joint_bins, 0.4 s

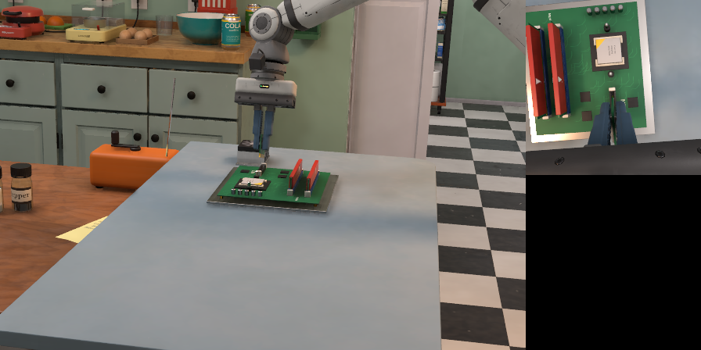R joints 4 44 75 19 66 69, 696 17 71, -4 30 -95, 99 14 0, 6. Torso joints 455. Camera 199 1553 480, 29 -91 -28, -95 -31 3

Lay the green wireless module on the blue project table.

139 104 173 107 72 120 0 128
